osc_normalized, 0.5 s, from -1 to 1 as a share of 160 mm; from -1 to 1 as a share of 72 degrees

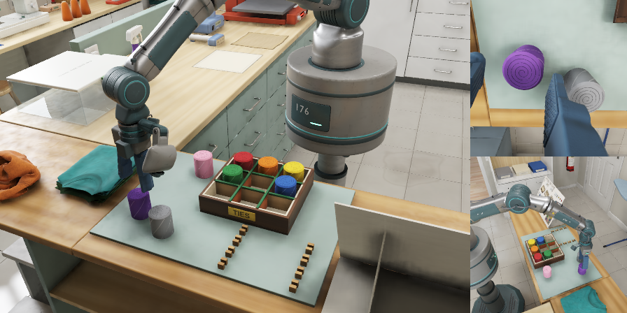R 745 -54 113, -1 1 -100, -8 100 1, 64. Base. Camera 1172 685 703, -59 -60 -53, -70 72 -4

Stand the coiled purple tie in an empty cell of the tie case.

[0.013, -0.007, -0.030, 0.000, 0.000, 0.000, -0.43, 0.000, 0.000, 0.000]
